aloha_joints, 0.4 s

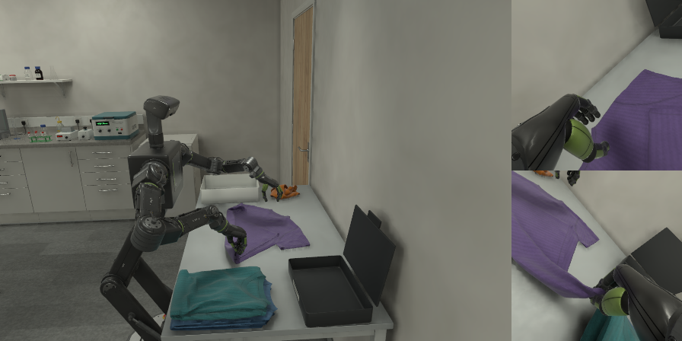R joints 36 74 -62 136 34 -51 47, 367 -219 108, 5 2 -100, 91 42 5, 0, tips 15 47 123, 22 52 126, 5 47 126, -13 47 122, -27 49 110. L joints 47 45 -48 107 38 -75 42, 542 213 153, 5 0 -100, -100 9 -5, 46, tips 15 -16 124, 21 -77 126, 4 -77 125, -12 -78 122, -28 -80 109. Torso joints 467. Base. Camera 432 -1509 852, 1 95 -30, 100 -2 -2
[0.823, 0.791, -0.841, 1.862, 0.655, -1.307, 0.736, 0.48, 0.015, -0.016, 0.124, 0.021, -0.077, 0.126, 0.004, -0.077, 0.125, -0.012, -0.078, 0.122, -0.028, -0.080, 0.109, 0.621, 1.300, -1.085, 2.370, 0.599, -0.896, 0.815, 0.00, 0.015, 0.047, 0.123, 0.022, 0.052, 0.126, 0.005, 0.047, 0.126, -0.013, 0.047, 0.122, -0.027, 0.049, 0.110, 0.467, 0.000, 0.000, 0.000]

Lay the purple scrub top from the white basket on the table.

[0.910, 0.605, -0.878, 1.630, 0.572, -1.317, 0.743, 0.48, 0.015, -0.016, 0.125, 0.021, -0.078, 0.126, 0.004, -0.077, 0.125, -0.012, -0.078, 0.122, -0.028, -0.080, 0.110, 0.621, 1.300, -1.085, 2.370, 0.599, -0.896, 0.815, 0.00, 0.021, 0.080, 0.103, 0.019, 0.029, 0.115, 0.005, 0.036, 0.119, -0.013, 0.047, 0.122, -0.027, 0.049, 0.110, 0.467, 0.000, 0.000, 0.000]
